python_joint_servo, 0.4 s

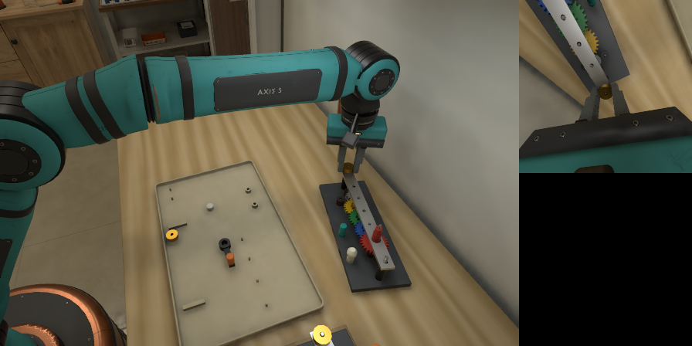R joints -9 31 66 0 84 -62, 945 139 884, 0 0 -100, -94 33 0, 22. Camera 674 -363 1381, 10 72 -69, 98 -18 -4
arm.servo_j([-0.157, 0.535, 1.146, -0.001, 1.459, -1.076])
arm.gripper.move(0.022)

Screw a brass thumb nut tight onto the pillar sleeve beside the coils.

arm.servo_j([-0.158, 0.537, 1.141, 0.002, 1.463, -0.060])
arm.gripper.move(0.000)
